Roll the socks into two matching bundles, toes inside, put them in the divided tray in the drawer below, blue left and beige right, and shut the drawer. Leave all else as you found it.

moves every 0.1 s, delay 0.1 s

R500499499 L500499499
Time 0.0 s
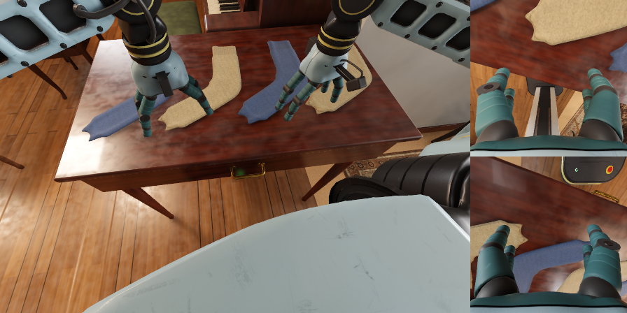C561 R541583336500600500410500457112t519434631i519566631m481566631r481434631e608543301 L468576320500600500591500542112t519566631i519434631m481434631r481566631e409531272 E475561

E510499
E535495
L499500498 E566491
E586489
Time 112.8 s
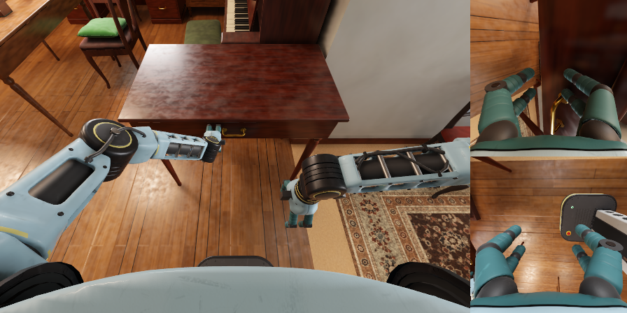C558 R539632295501600507501507400080t518452631i519548631m481548631r481452631e610553282 L477664379500567574500426567052t518536630i519468631m481467632r481536630e436573303 E500558

L499481460492500500500t500508498r500501500
L499478458491500500500t500486503r500486503
L499475456490500500500t500480504r500482503e479471503
L499473455489500500500t500482503r500486502e481468502
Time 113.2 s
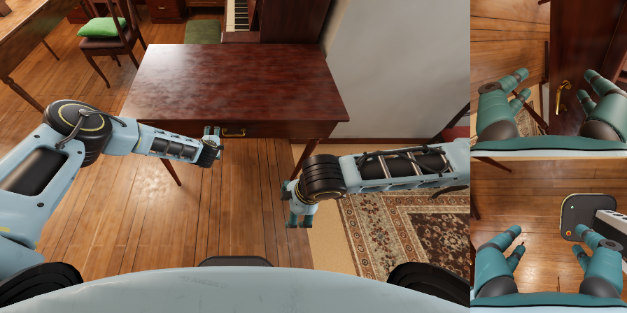C558 R539632294501600507501507400080t518452631i519548631m481548631r481452631e610553282 L477657366501572569500431572078t518556628i519462631m481462631r481552629e427563304 E500558

L499471455487500500500
L499478465490500501500
hold
L500496491
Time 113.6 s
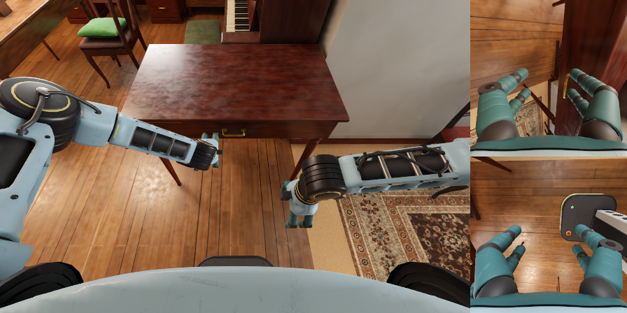C558 R539633294501600507501507400080t518452631i519548631m481548631r481452631e610553282 L477648352501580559500441580060t518539631i519462631m481462631r481539631e421553305 E500558

hold
L500499498499500500500
hold
hold
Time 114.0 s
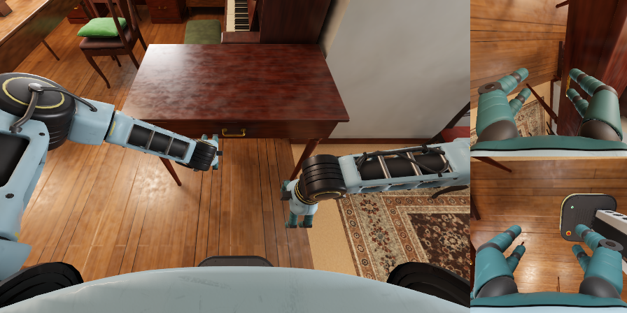C558 R539633294501600507501507400080t518452631i519548631m481548631r481452631e610553282 L477647350500582558501442582060t518538631i519462631m481462631r481539631e420552305 E500558

hold
hold
hold
hold
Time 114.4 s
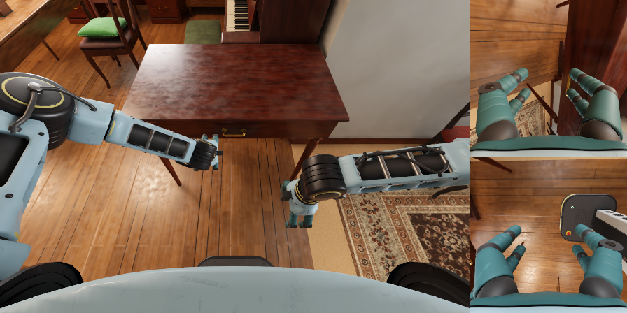C558 R539633294501600507501507400080t518452631i519548631m481548631r481452631e610553282 L477647350500582557501443582060t518538631i519462631m481462631r481539631e420552305 E500558

hold
hold
hold
hold
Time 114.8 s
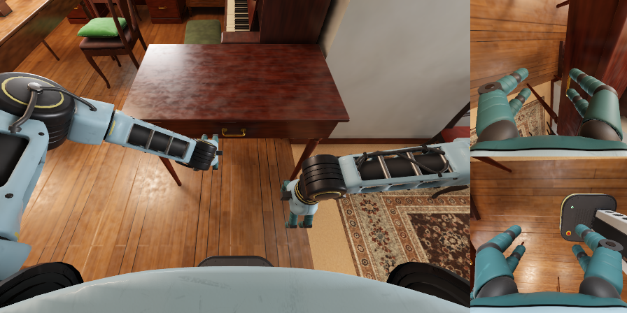C558 R539633294501600507501507400080t518452631i519548631m481548631r481452631e610553282 L477647350500582557501443582060t518538631i519462631m481462631r481539631e420552305 E500558

done
